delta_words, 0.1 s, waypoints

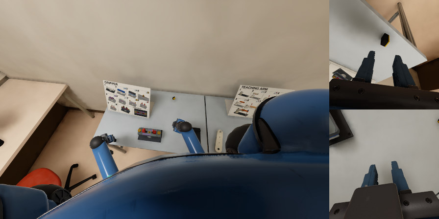R 86 822 329, -17 88 43, 34 -36 87, 31. L -411 836 215, -16 93 32, -91 -2 -41, 38. Base. Head -16 60. Camera 948, 0 87 50, 100 0 0

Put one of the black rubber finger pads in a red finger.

R right 0 L left 3 down 11 away 1 tipnear 3 cw 7 tipright 1 B500500500
